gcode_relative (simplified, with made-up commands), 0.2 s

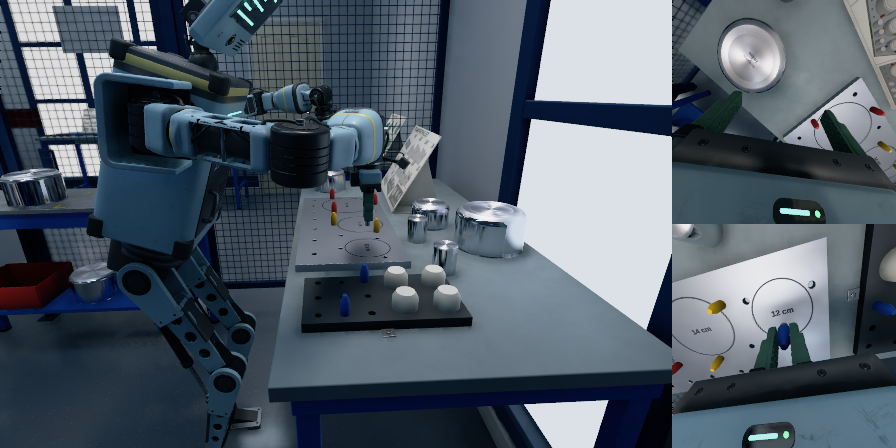R 485 -150 112, 1 0 -100, -1 -100 0, 16. L 411 464 188, 14 10 -99, 57 -82 0, 110. Base. Camera 361 -1017 406, 4 94 -34, 100 -5 -1

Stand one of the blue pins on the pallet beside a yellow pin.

T1 G91 G1 X20.9 Y38.1 Z-8.2 A0.0 B0.0 C0.0 S0.0
